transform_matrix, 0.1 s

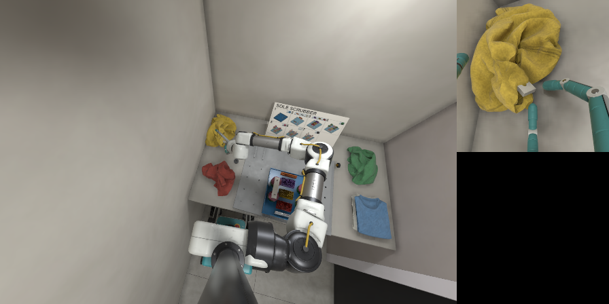R 582 105 820, 52 34 -78, -41 -71 -58, 94, tips 0 -111 194, 21 12 200, -22 12 200. Base. Camera 49 4 1901, 40 7 -92, 16 -99 0
matrix: 0.750 -0.410 0.519 0.582 -0.621 -0.706 0.341 0.105 0.227 -0.578 -0.784 0.820; gripper: 0.094; thumb: 0.000 -0.111 0.194; index: 0.021 0.012 0.200; middle: -0.022 0.012 0.200
base: 0.000 0.000 0.000

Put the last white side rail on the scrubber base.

matrix: 0.713 -0.408 0.570 0.583 -0.648 -0.695 0.313 0.118 0.268 -0.592 -0.760 0.826
